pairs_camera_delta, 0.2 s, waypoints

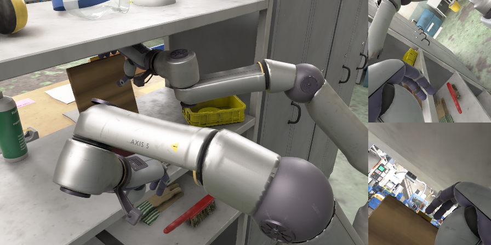R -199 -153 956, -58 34 75, -49 -87 1, 74, tips 17 6 137, 27 97 138, 6 97 138, -16 97 134. L -83 161 718, -12 67 73, -65 51 -57, 60, tips 16 -13 137, 26 -89 138, 6 -90 138, -15 -90 134. Camera 1554, 0 -88 -47

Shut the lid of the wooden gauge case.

R: position x=-24 y=-13 z=+19 rotation rx=+0.2 ry=-0.3 rz=+0.3 grip=-1 thumb thumb_x=+0 thumb_y=+1 thumb_z=+0 index index_x=+0 index_y=+0 index_z=-1 middle middle_x=+0 middle_y=+0 middle_z=+0 ring ring_x=+0 ring_y=+0 ring_z=-1 | L: position x=+0 y=+0 z=+0 grip=+1 thumb thumb_x=+0 thumb_y=+0 thumb_z=+0 index index_x=+0 index_y=+0 index_z=+0 middle middle_x=+0 middle_y=-1 middle_z=+0 ring ring_x=+0 ring_y=+0 ring_z=+0
